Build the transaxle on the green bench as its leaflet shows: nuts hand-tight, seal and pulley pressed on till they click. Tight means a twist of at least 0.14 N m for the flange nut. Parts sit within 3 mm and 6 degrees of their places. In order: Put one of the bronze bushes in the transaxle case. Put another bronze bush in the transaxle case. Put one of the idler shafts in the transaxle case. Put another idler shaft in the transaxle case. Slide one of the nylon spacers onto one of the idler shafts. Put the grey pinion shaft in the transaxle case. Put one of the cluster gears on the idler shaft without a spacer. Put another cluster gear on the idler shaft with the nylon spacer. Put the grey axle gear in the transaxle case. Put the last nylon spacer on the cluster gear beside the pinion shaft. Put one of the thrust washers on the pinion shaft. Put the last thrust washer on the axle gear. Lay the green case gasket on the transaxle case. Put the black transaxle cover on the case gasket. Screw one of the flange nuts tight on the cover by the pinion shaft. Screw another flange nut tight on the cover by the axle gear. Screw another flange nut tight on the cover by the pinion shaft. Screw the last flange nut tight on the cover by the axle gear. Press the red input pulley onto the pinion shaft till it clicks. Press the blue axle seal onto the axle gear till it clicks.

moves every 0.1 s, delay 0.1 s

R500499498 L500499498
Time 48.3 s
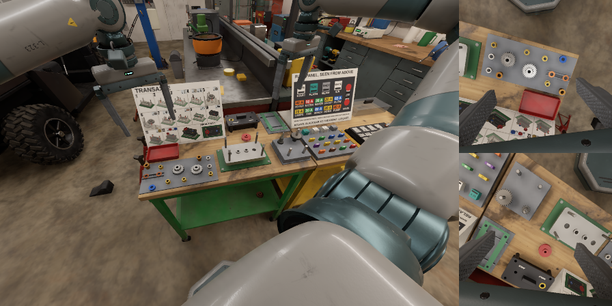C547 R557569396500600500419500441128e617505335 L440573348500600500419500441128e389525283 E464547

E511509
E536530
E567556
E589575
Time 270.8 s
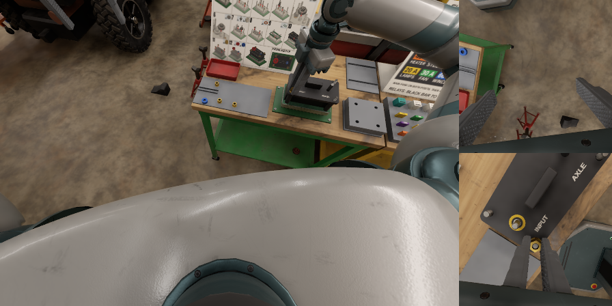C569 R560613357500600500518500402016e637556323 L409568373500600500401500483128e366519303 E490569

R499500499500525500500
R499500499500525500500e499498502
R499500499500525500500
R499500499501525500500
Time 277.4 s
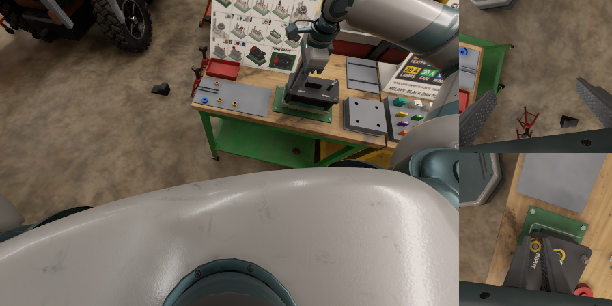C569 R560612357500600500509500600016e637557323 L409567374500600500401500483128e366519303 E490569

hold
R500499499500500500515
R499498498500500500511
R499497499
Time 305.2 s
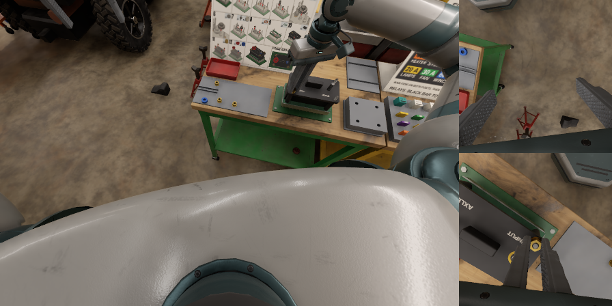C569 R560612357500600500402500479016e637556323 L409567374500600500401500483128e366518303 E490569

hold
R499498500501507500500
R499498500500513500500
R499498500500519500500
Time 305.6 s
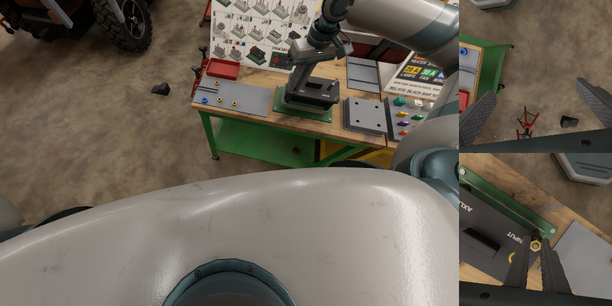C569 R560612357500600500401500483016e637556323 L409567374500600500401500483128e366518303 E490569

R500498500501521500500
R500498500501522500500
R500498500501522500500
R500498500501522500500
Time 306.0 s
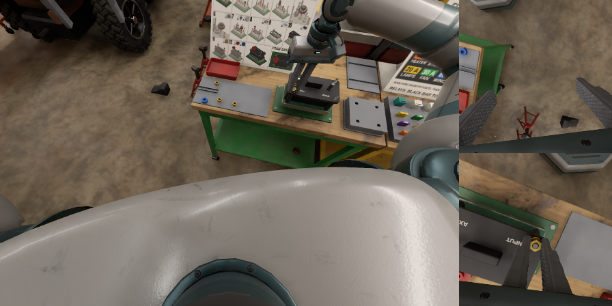C569 R560612357500600500400500506016e637556323 L409567374500600500401500483128e366518303 E490569

R500498500501522500500
R500498500500522500500
R500499500500520500500
R500499500501515500500
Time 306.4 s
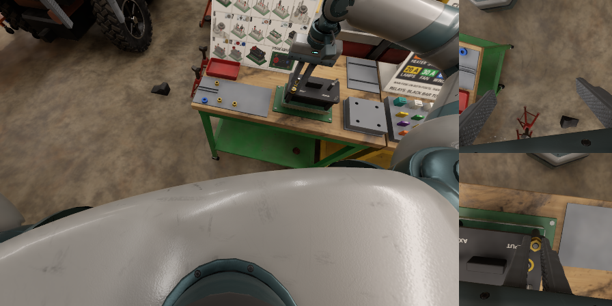C569 R560612357500600500405500530016e637557323 L409567374500600500401500483128e366518303 E490569

hold
hold
hold
hold
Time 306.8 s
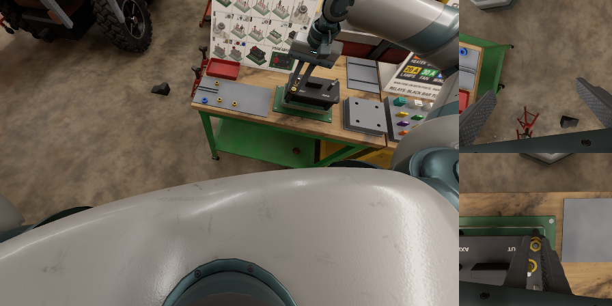C569 R560612357500600500408500540016e637557323 L409567374500600500401500483128e366518303 E490569

R500498500500507500500
R500498500500513500500e499497501
R500498500501519500500
R500499500501521500500
R500499500501522500500
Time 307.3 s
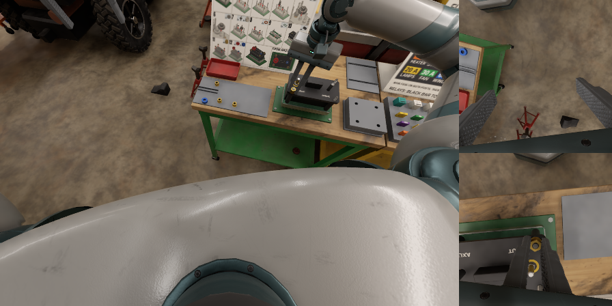C569 R560613357500600500413500549016e637557323 L409567374500600500401500483128e366519303 E490569

R500499500500522500500
R500499500500522500500
R500498500500521500500
R500499500500521500500
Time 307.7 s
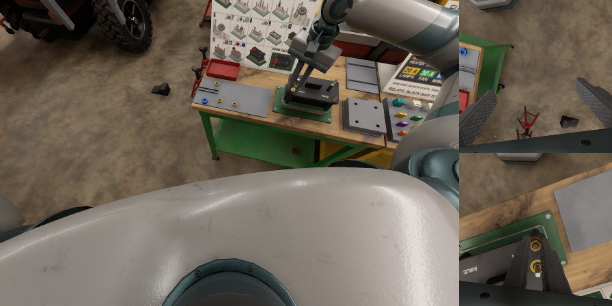C569 R560613357500600500428500569016e637558323 L409568374500600500401500483128e366519303 E490569

R500499500500520499500
R500499500501515499500
hold
hold
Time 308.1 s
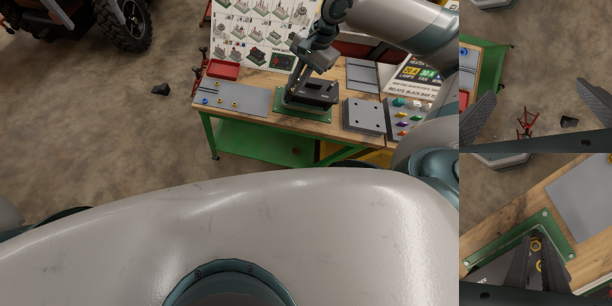C569 R560613357500600500445500583016e637558323 L409568374500600500401500483128e366519303 E490569

R500499500501501500500
hold
hold
R500499500501507500500
R501498500501514500500
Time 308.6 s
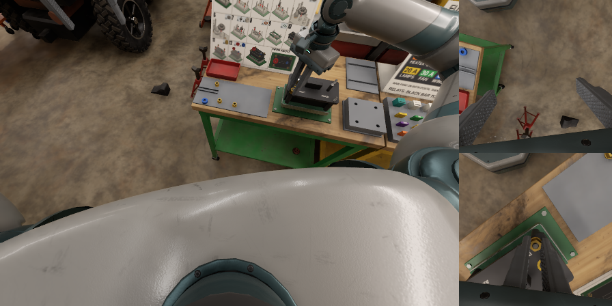C569 R560613357500600500447500585016e637558323 L409568374500600500401500483128e366519303 E490569

R501498499501519500500
R501498499501521500500
R501498499500521500500
R501498499500522500500
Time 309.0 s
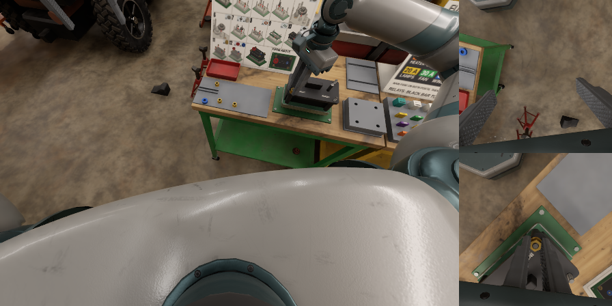C569 R561613357500600500466500594016e637558323 L409568373500600500401500483128e366519302 E490569

R500498499500522500500
R500498499501522500500e499497502
R500498499501521500500
R500499499500520500500
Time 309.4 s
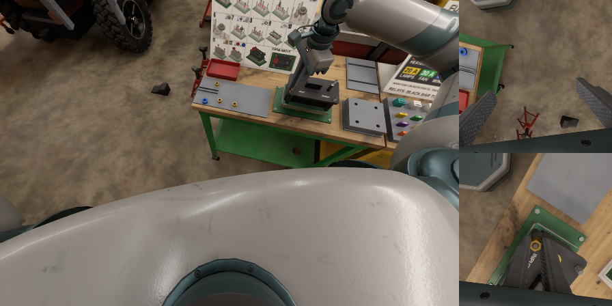C569 R560613357500600500487500599016e637558323 L409568373500600500401500483128e366519302 E490569

R501499499500515500500
hold
hold
hold
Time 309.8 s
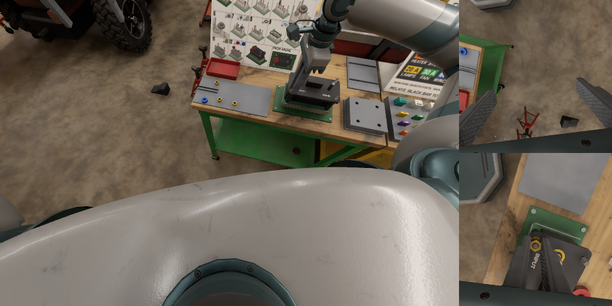C569 R560612357500600500505500600016e638556323 L409566373500600500401500483128e366518303 E490569

hold
R500498499500500500514
R500497499500500500511
hold
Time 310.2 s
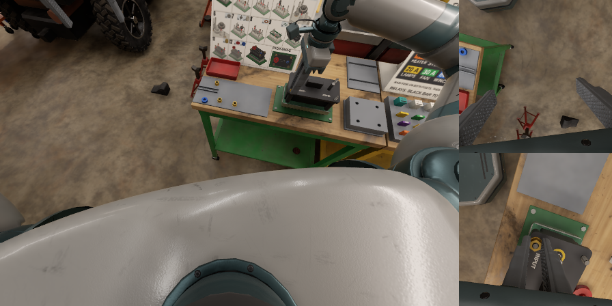C569 R561612357500600500506500600030e638556323 L409566373500600500401500483128e366518303 E490569

R500498499500496500500
R500499499500477500500
R500499499501455500500
R500499499501439500500
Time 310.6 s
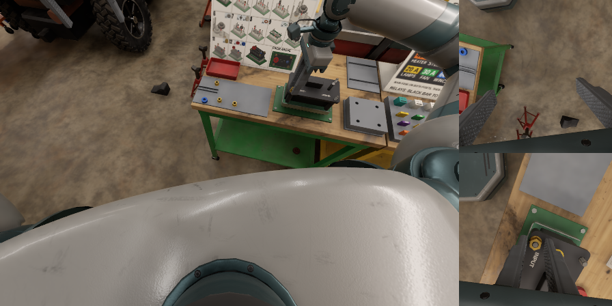C569 R561611357500600500486500599027e638556323 L409566373500600500401500483128e366518303 E490569

R500499499500431500500
R500499499500429500500e498498502
R499499499500429500500
R499499499500429500500
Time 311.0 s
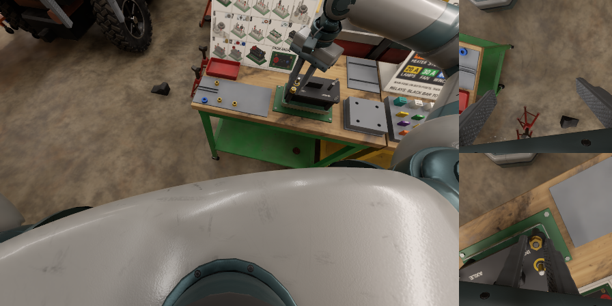C569 R561611357500600500427500568027e638556323 L409566373500600500401500483128e366518303 E490569

R500499498500429500500
R500499498500428500500
R500499499500428500500e499498501
R500499499501428500500
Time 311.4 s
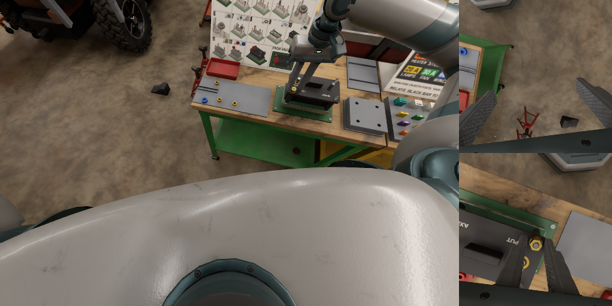C569 R560611357500600500400500495027e638556323 L409567373500600500401500483128e366518303 E490569

R500499499501428500500
R500500498500429500500
R500499499500429500500
R500499499500429500500
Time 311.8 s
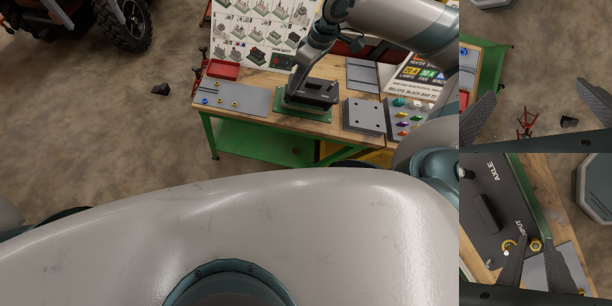C569 R560613357500600500442499418027e638557323 L409568373500600500401500483128e366519303 E490569

R500499499501428500500
R500499499501428500500e498498502
R500499499501428500500
R500499499500429500500
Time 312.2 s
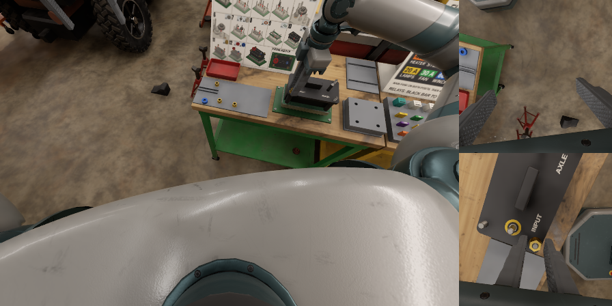C569 R560612357500600500509500400027e638557323 L409567373500600500401500483128e366519303 E490569

R500499499500429500500
R500499499500429500500
R500499499500428500500e498498502
R499499499501428500500
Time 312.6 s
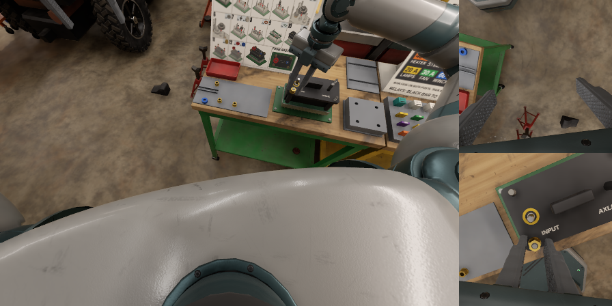C569 R561612357500600499578500437027e638556323 L409567373500600500401500483128e366519303 E490569

R499498499501428500500
R499499499500429500500
R500499499500432500500
R500499499500451500500
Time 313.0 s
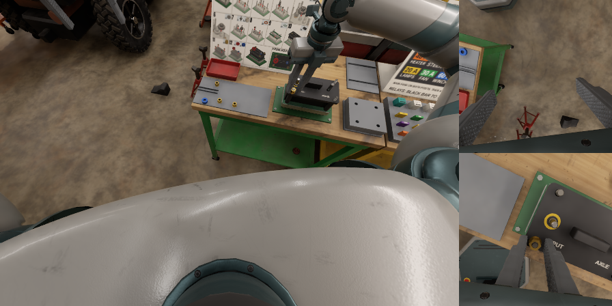C569 R560612357500600500597500522027e638556323 L409567373500600500401500483128e366519303 E490569

R500499499500472500500
hold
hold
hold
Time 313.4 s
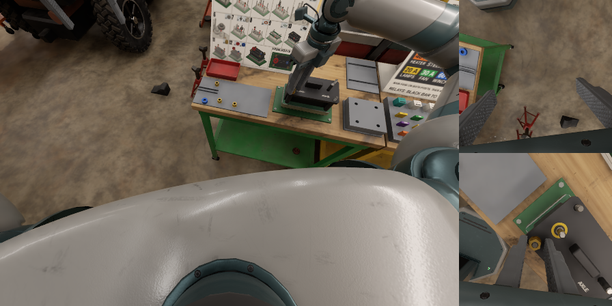C569 R561612357500600500589500545027e638556323 L409567373500600500401500483128e366519303 E490569

hold
R499501499500500500473
R499502499
hold
hold
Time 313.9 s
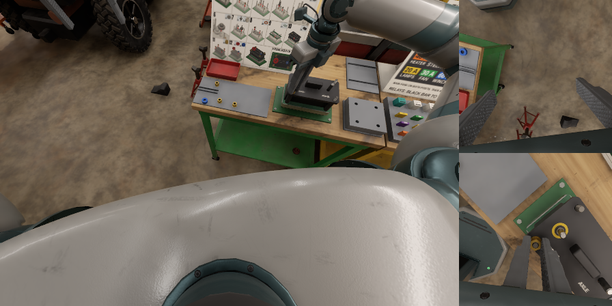C569 R560612357500600500589500546016e638556323 L409567374500600500401500483128e366519303 E490569

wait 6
R500503500500503500500
R500503500500519500500
R500503500500537500500e499500501
R500503500500551500500
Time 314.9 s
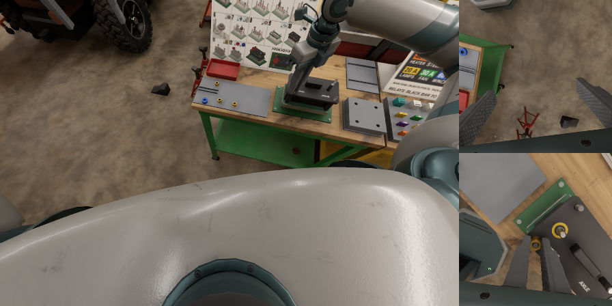C569 R560612357500600500591500541016e637556323 L409567374500600500401500483128e366519303 E490569

R500503500500557500500
R499503500500559500500
R499503500500559500500
R499503500501560500500
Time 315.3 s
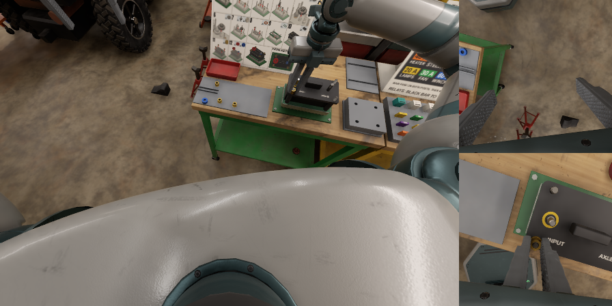C569 R560613357500600499599500484016e638556323 L409568374500600500401500483128e366519303 E490569

R500503500501560500500
R500502500501560500500e499500501
R500502500500559500500
R500502500500559500500
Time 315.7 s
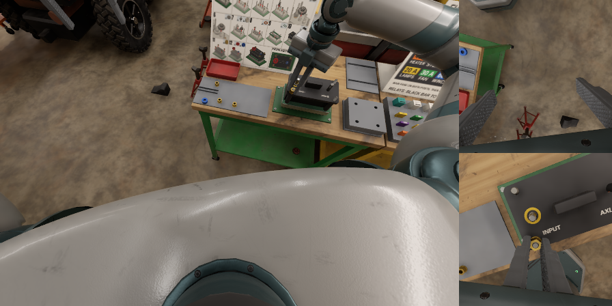C569 R560612357500600500568500426016e637557323 L409567374500600500401500483128e366519303 E490569

R500502500500560500500
R500502500500560500500
R500502500500560500500
R500502500500560500500
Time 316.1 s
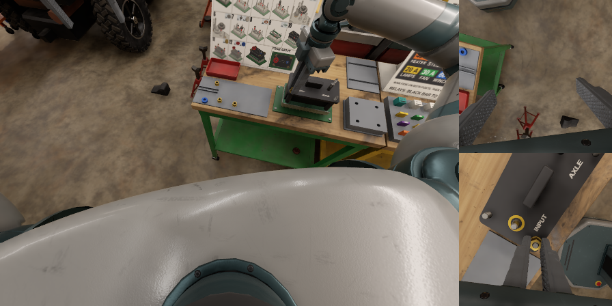C569 R560612357500600500508500400016e638556323 L409567374500600500401500483128e366519303 E490569

R500502500500560500500e499500501
R500502500500559500500
R500502500500559500500
R500502500500560500500
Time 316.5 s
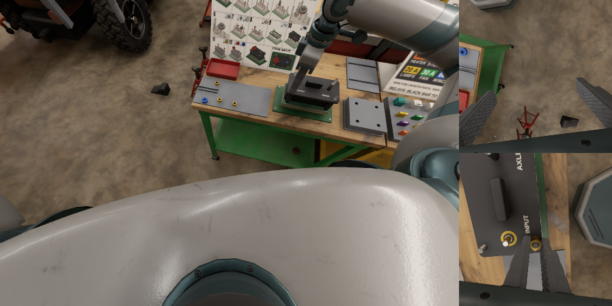C569 R560612357500600500445500416016e637556323 L409567374500600500401500483128e366519303 E490569

R500502500500558500500
R500502499500543500500
hold
hold
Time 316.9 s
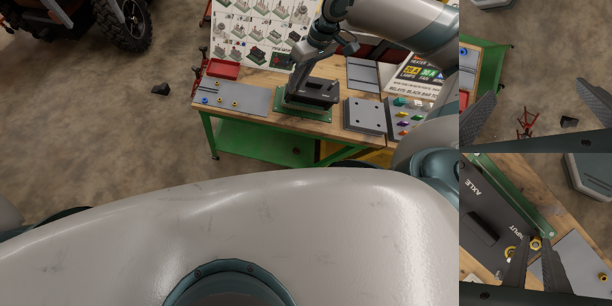C569 R560612357500600500407500463019e637557323 L409567374500600500401500483128e366519303 E490569

hold
hold
hold
R500499498500501500515
R500498498500501500514
